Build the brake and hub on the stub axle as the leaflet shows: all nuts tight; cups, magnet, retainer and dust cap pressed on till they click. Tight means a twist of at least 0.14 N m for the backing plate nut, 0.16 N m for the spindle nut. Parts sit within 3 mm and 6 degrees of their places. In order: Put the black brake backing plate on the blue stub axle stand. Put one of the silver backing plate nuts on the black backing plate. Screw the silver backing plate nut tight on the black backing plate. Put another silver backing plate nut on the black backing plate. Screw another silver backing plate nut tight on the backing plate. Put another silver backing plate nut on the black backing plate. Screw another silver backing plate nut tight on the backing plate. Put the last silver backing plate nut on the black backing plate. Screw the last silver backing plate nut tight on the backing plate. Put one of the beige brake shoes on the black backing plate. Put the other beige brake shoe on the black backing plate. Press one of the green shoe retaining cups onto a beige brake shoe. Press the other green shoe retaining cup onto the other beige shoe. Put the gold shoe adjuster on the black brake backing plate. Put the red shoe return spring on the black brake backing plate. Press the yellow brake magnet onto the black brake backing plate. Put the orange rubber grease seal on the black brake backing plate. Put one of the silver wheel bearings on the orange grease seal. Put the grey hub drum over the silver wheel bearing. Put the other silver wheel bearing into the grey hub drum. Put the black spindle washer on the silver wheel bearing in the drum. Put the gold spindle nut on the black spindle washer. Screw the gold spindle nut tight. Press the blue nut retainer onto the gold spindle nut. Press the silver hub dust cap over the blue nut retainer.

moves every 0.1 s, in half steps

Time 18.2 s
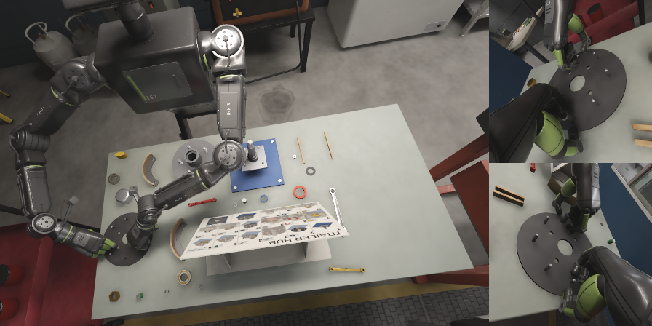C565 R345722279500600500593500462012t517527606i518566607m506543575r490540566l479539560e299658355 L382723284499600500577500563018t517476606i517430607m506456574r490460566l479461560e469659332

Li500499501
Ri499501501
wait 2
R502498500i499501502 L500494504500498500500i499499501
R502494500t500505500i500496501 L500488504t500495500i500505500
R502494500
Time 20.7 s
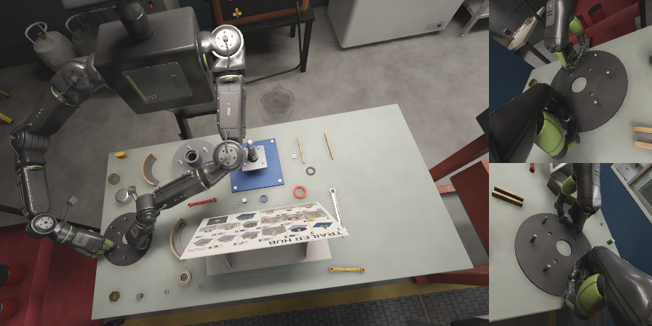C565 R345722279500600500593500462000t518539606i519556608m506544570r490540562l479540555e299658355 L382721285499600500577501564002t518466606i519442608m506457566r491460559l479460553e469659332

Rm500500497r500500497l500500498
Ri501493496m500500497r500500497l500500498 Lm500499498l500499499
hold
Rm500500497r500501498l500501498 Lm500499498r500499499l500499499
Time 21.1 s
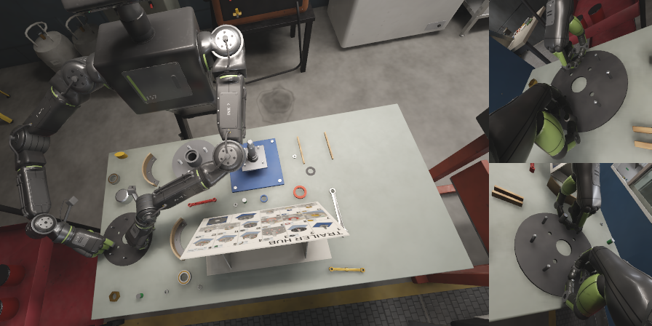C565 R345722279500600500593500462000t519539606i519556608m506544567r490540558l479540553e299658355 L382721285499600500577500564003t518466606i519443608m506456564r490459557l478459552e469659332

L502496502
R502490502t500506497m500500497r500501498e499490494 L502492502
R502486502e498490496 L502488502r500498499
R502480500t500507496i501492495m500501498r499501499l500501499 L502480502t501492496i501510495
